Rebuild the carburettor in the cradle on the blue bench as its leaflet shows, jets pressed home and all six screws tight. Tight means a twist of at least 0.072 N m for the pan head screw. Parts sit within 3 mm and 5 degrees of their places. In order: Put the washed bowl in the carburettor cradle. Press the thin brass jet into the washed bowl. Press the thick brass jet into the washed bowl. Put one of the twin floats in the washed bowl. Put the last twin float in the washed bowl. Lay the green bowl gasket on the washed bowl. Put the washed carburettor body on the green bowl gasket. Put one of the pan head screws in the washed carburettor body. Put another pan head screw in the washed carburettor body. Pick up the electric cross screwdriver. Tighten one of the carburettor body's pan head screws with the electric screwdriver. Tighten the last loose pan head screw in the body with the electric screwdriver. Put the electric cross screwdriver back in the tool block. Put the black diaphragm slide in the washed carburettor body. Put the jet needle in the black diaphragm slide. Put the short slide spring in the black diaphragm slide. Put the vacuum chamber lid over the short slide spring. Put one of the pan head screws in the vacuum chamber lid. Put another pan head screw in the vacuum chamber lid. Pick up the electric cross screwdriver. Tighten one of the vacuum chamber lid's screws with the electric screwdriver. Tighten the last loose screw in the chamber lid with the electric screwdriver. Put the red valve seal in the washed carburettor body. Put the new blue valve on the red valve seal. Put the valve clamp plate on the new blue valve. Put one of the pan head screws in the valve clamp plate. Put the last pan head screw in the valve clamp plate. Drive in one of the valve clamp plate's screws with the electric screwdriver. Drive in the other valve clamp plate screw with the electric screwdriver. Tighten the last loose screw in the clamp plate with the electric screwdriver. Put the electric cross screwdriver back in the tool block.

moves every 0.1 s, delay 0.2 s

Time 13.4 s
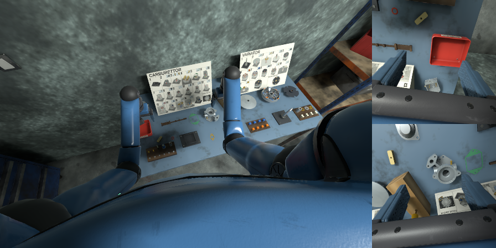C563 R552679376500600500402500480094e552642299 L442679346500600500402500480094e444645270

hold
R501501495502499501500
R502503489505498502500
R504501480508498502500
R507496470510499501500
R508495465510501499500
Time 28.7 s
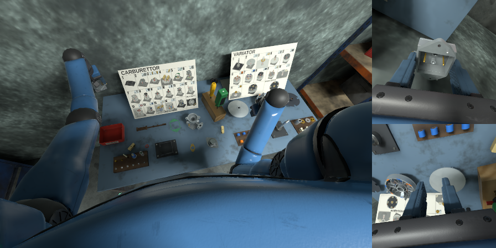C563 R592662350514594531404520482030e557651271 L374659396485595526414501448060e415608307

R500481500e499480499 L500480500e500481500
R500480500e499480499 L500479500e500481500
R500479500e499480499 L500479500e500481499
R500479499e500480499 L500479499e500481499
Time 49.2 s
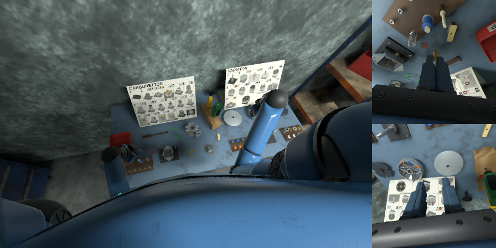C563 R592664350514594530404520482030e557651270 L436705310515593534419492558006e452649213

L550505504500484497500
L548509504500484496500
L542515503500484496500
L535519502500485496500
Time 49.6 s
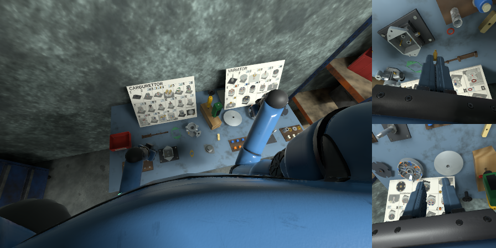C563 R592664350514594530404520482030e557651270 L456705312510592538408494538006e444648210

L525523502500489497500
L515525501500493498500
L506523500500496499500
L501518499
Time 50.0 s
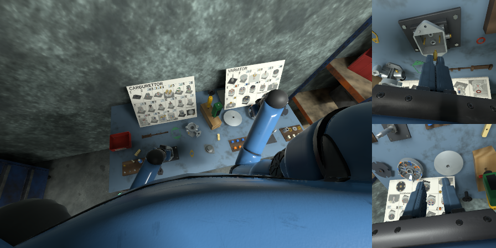C563 R592664350514594530404520482030e557651270 L472715313506591540401499516006e438650217

L500510499
hold
hold
L500500499
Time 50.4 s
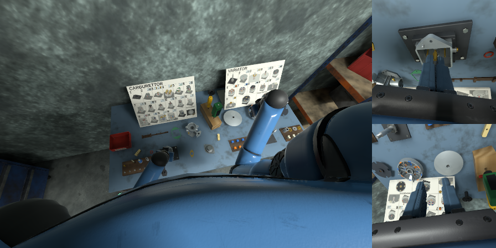C563 R592664350514594530404520482030e557651270 L473721313505591541401500513006e438650218

L501501499
L501502499
L500502499
L500502499
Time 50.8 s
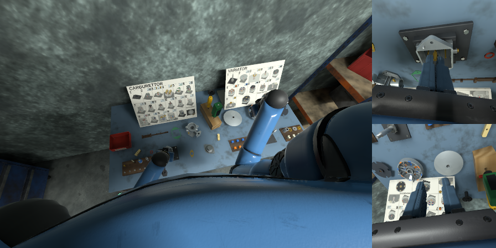C563 R592664350514594530404520482030e557651270 L473722313505591541401500514006e438650218

L500502500
hold
L499501501
hold
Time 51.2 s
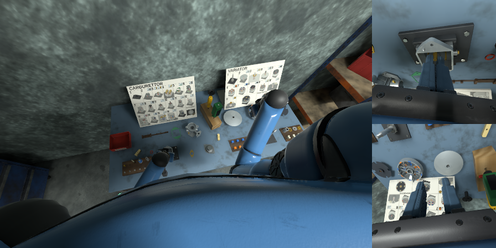C563 R592664350514594530404520482030e557651270 L473723313505591541401500514006e438650219

L499500500
L500500499500500500500
hold
L501500499
L501500499
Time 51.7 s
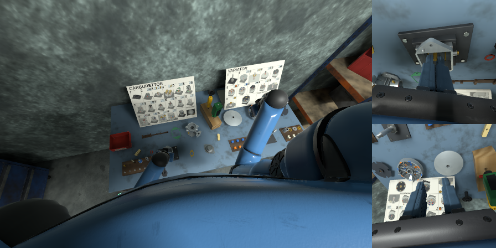C563 R592664350514594530404520482030e557651270 L473723313505591540401500513006e438650219

L501500500
hold
L500501500
L500503500
hold
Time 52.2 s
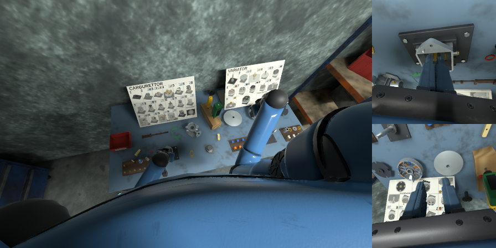C563 R592664350514594530404520482030e557651270 L473723313505591540401500514006e438650219

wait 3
L500500500
L500502500
L500503500
L501504500
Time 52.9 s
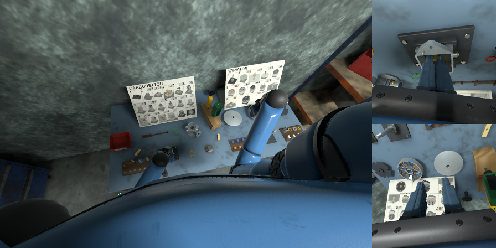C563 R592664350514594530404520482030e557651270 L473724313505591540401500514006e438650219

L501505500
L500504500
L500503500499500499500
L501501500
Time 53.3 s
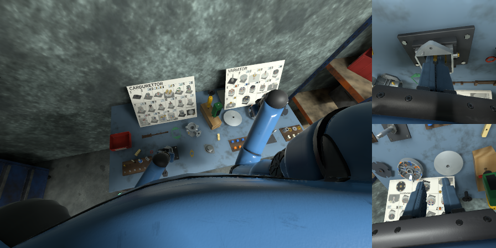C563 R592664350514594531404520482030e557651271 L473724313505591541401499513006e438650220

L500499500
L500497500
hold
L501498500
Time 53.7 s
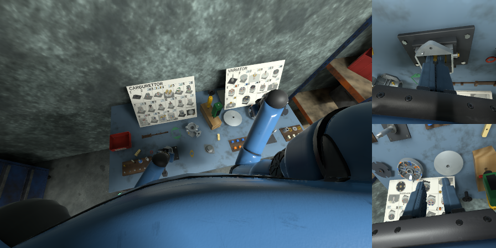C563 R592664350514594530404520482030e557651270 L473724313506591540401500513006e438650219

hold
hold
L500501500
L500502500500500500514
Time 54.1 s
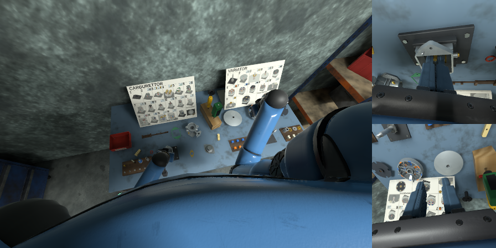C563 R592664350514594530404520482030e557651270 L473724313506591540401500513006e438650219

L500501499500500500504
hold
L500498500
L499495500
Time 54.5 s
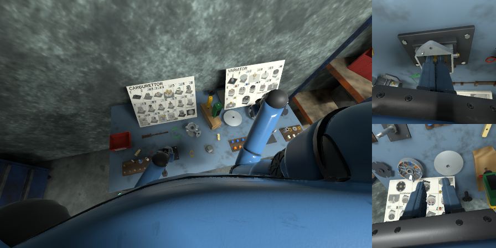C563 R592664350514594530404520482030e557651270 L473724313506591540401500513006e438650219

L499487499
L496480499499501501509
L485481497498503502500
L472486494496505504500
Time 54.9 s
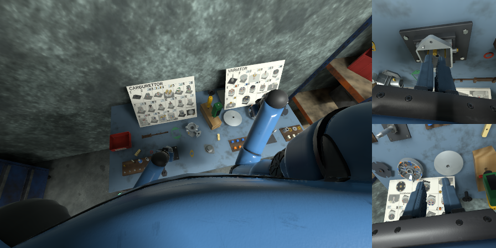C563 R592664350514594530404520482030e557651270 L473720313506592540401500514010e438650218

L461489490494508506500
L454490487492510506500
L450490484491511506500
L449490482491512507500
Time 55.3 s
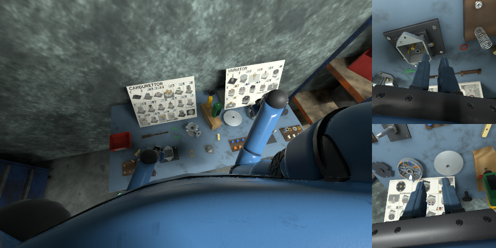C563 R592664350514594530404520482030e557651270 L456713309503595531404495526019e442649212

L450490481490513507500
L451490480490514506500
L452492480491515505500
L453495481491516504500
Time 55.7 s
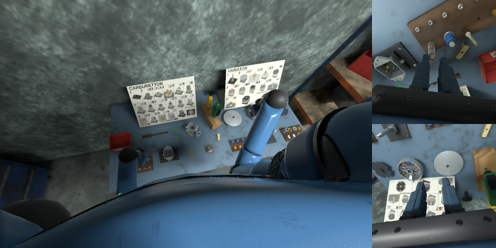C563 R592664350514594530404520482030e557651270 L434708300500599517411492546019e451648212

L455503486491515502500
L458512491492514501500
L464519496494513501500
L471522500495510501500
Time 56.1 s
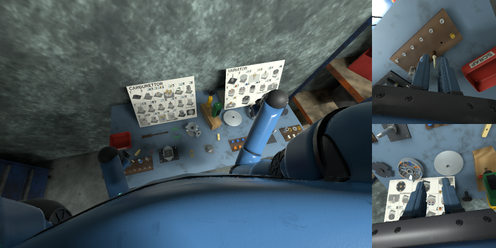C563 R592664350514594530404520482030e557651270 L414709293500600505425497566019e454650221

L482521501497506501500
L491517501499503501500
L497509501
L499502500500501500500
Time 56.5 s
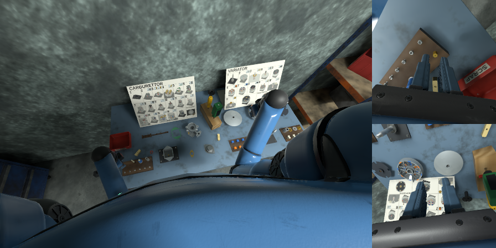C563 R592664350514594530404520482030e557651270 L406718293500600500432500573019e452651227

hold
hold
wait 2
L502505501500497500500
L503510502499495500500
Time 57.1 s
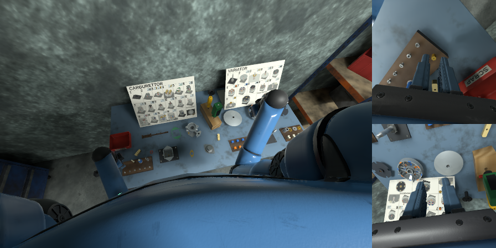C563 R592664350514594530404520482030e557651270 L406719293500600500433500574019e451651228

L501511502499495500500
L500511501500495500500
L500510500
L500508500
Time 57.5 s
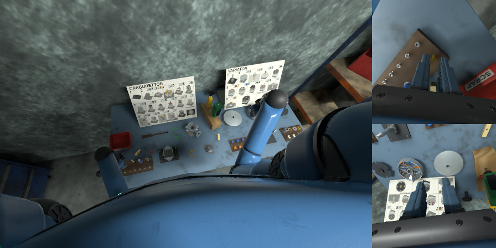C563 R592664350514594530404520482030e557651270 L406723294500600499428501570019e450651229

hold
hold
L501500499500500500481
hold
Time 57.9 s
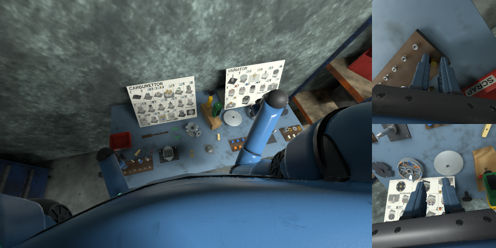C563 R592664350514594530404520482030e557651270 L406726294500600499427500568019e450651229

L500500500
hold
hold
hold
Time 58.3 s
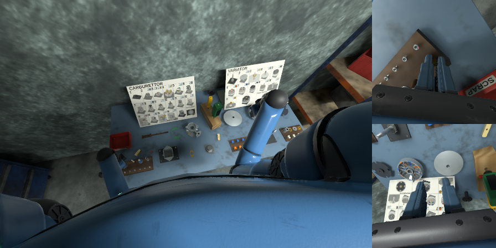C563 R592664350514594530404520482030e557651270 L406726294500600499427500568009e450651229

L500499500
L500496500
L501492500
L501490500
L500491500
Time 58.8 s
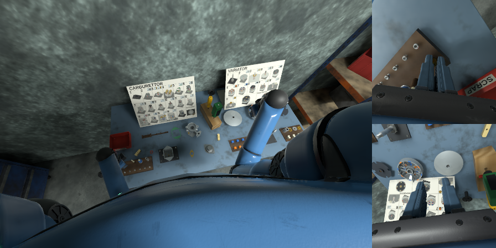C563 R592664350514594530404520482030e557651270 L406724294500600500427500568008e450651229

L500494500
hold
L500500500
hold
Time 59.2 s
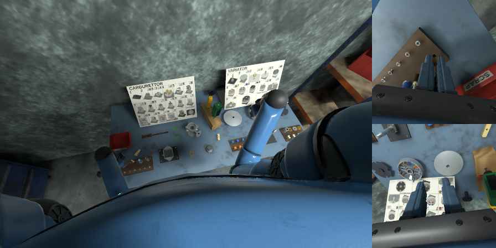C563 R592664350514594530404520482030e557651270 L406722294500600499427500568008e450651229

L501499499
L507494496500502500500
L514489491499504500500
L525490488498506499500
L535493487498508498500
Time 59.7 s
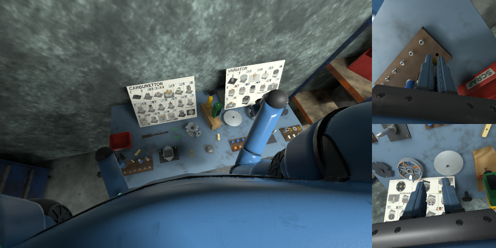C563 R592664350514594530404520482030e557651270 L410719292500600499429501571008e452651225

L542495491498510498500
L547495498498513497500
L548496508498514497500
L547498518499514498500
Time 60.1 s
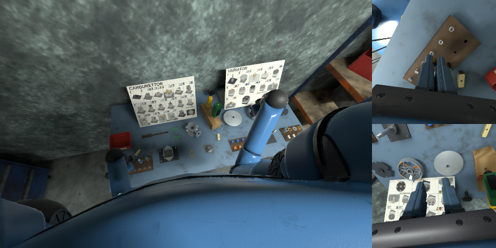C563 R592664350514594530404520482030e557651270 L428717289502600495441505581008e452650217

L546499525500514498500
L544499528501513498500
L542499531502512499500
L542499531503511500500
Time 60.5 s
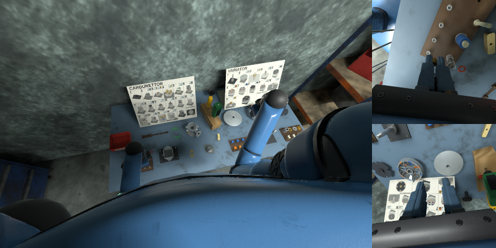C563 R592664350514594530404520482030e557651270 L446716297502600494458506590008e447650219

L540500530503510500500
L537502527503508500500
L531506522502506500500
L523510517502505500500
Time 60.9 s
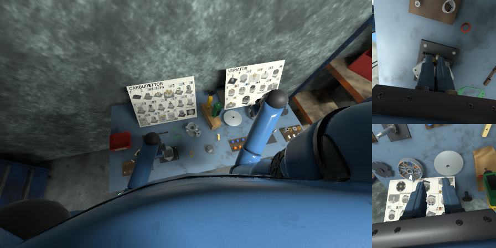C563 R592664350514594530404520482030e557651270 L465716311500600498474502597008e445652235

L512514509
L503515503
L500509501
hold
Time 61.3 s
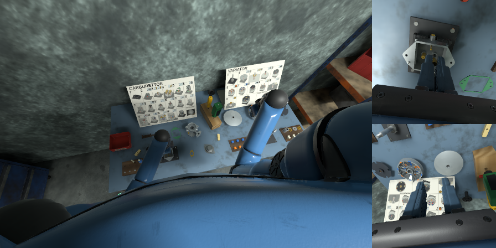C563 R592664350514594530404520482030e557651270 L472722316500600499479501598008e447652241

hold
hold
L500501500500500501500
L501502500
L501502500
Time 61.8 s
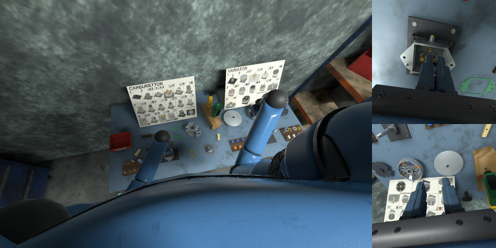C563 R592664350514594530404520482030e557651270 L472723316500600500479500598008e447652241

L500502500
L500502500
L500503500
L500503500
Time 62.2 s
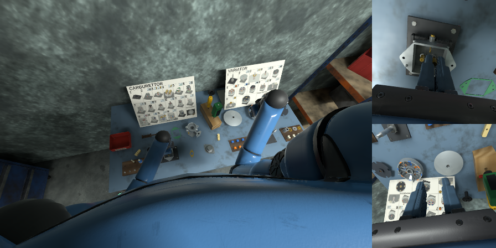C563 R592664350514594530404520482030e557651270 L472724316499600500479500598008e448652241

L500502500
L500501500
hold
hold
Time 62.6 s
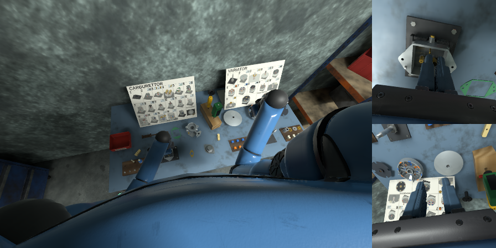C563 R592664350514594530404520482030e557651270 L472725316499600500479500598008e448652242

L500501499
L500503499
L500504499
L500504500
hold
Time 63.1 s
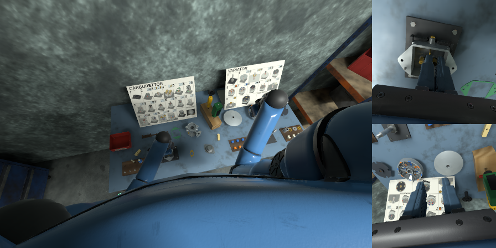C563 R592664350514594530404520482030e557651270 L472726316499600500479500598008e448652242

hold
L500501500
L500499500
L500497500
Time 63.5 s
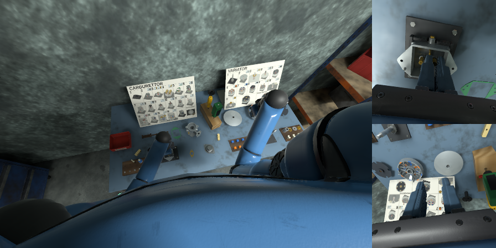C563 R592664350514594530404520482030e557651270 L472726316499600500479500598008e448652242

L500495500
hold
hold
hold
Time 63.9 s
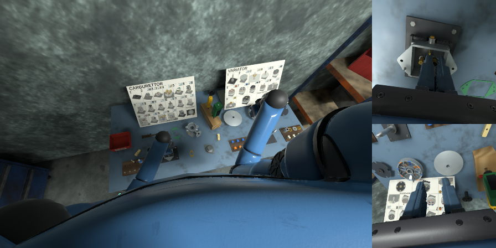C563 R592664350514594530404520482030e557651270 L472725316499600500479500598008e448652241

L500499500
hold
L500501500
L500503500500500500514
L500502500500500500504
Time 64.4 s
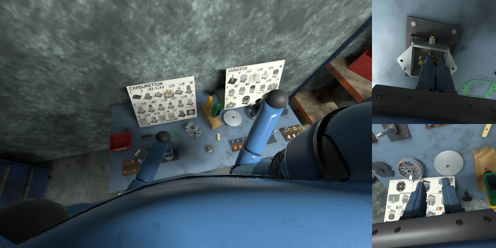C563 R592664350514594530404520482030e557651270 L472725316499600500479500598008e448652241

L500499500
L500497500
L500494500
L499486500
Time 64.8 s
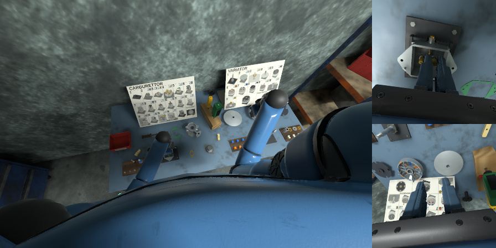C563 R592664350514594530404520482030e557651270 L472726316499600500479500598014e448652242

L497478500500500500518
L489476500500496500500
L479479500500492500500
L469487500500488500500
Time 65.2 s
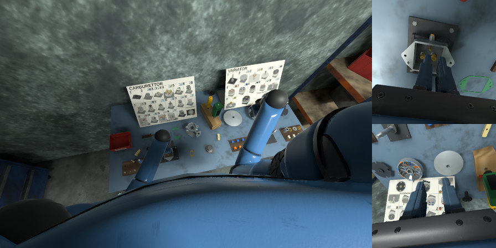C563 R592664350514594530404520482030e557651270 L471720316499600500479500598012e447652240

L461496500500484500500
L458501500500482500500
L459503500500481501500
L460503500500481501500
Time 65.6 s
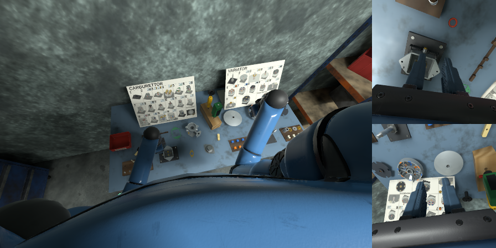C563 R592664350514594530404520482030e557651270 L458714316500600500461500592030e446652237

L460503500500481500500
L460503500500482500500
L460503501500483501500
L464507501500485501500
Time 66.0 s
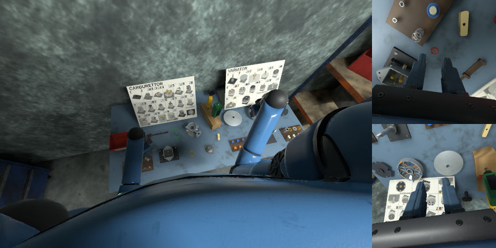C563 R592664350514594530404520482030e557651270 L438715316501600500434500575030e445652237

L470511501500488501500
L481515500500492501500
L491516499500496500500
L496510499
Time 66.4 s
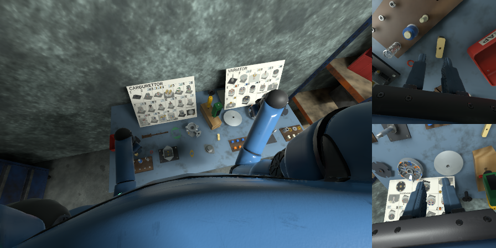C563 R592664350514594530404520482030e557651270 L423719316500600500419500559030e445652240

L499502500
hold
hold
hold
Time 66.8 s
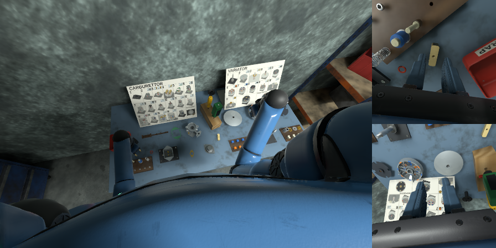C563 R592664350514594530404520482030e557651270 L422723316500600500418501557030e444652240

hold
L500506499
L500511499500499500500
L500513499
L500512500
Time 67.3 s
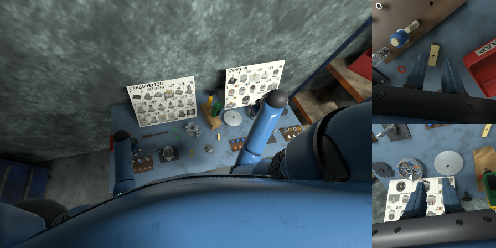C563 R592664350514594530404520482030e557651270 L422724316500600500418500557030e444652240

L500509500
L500506500
hold
L500501500
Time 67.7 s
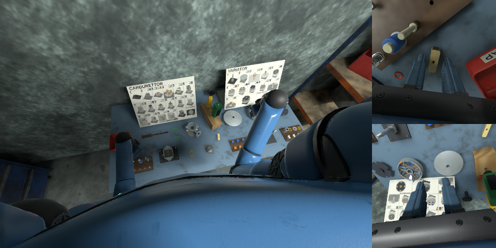C563 R592664350514594530404520482030e557651270 L422729316500600500418500557030e444652241

L500500500500500501479
hold
L500500500500500500500
hold
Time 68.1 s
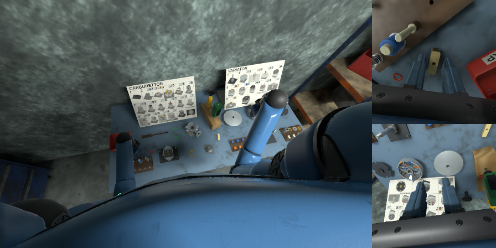C563 R592664350514594530404520482030e557651270 L422730316499600500418500557030e444652242

hold
hold
L500499499
L500494499
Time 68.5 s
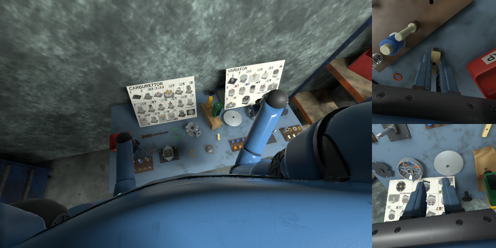C563 R592664350514594530404520482030e557651270 L422730316500600500418500557015e444652242

L500489500500500500495
L500486500
L500487500
L500492500
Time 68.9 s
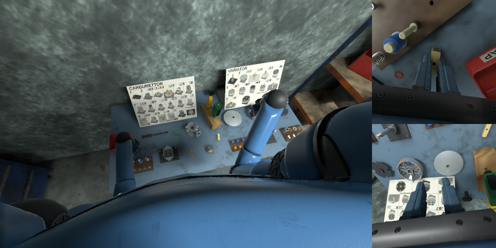C563 R592664350514594530404520482030e557651270 L422726316500600500418500557015e444652240

hold
hold
hold
hold
hold
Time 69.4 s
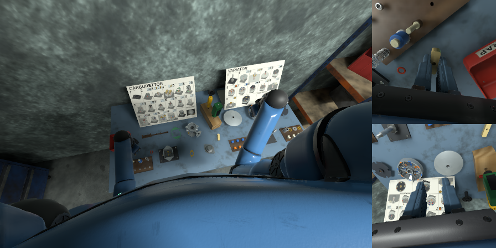C563 R592664350514594530404520482030e557651270 L422724316500600500418500557015e444652240

L506491500500497500500
L513483499500494500500
L522486499500491500500
L529491498500488500500
L532495497500485500500
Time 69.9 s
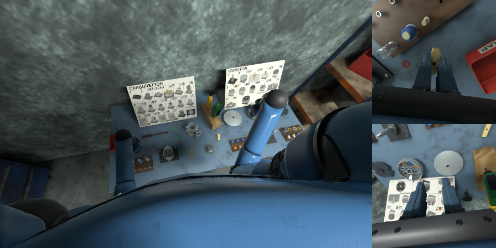C563 R592664350514594530404520482030e557651270 L426719316499600500414500551015e445652239

L533497497500483499500
L533497496500482499500
L532496497500482499500
L531496497500482499500
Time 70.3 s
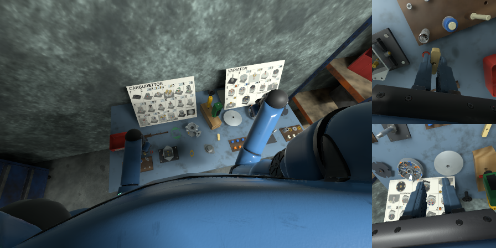C563 R592664350514594530404520482030e557651270 L440717314499600500404499529015e446652236

L531496498500482500500
L532497498500482500500
L532497498500483499500
L530499498500485499500
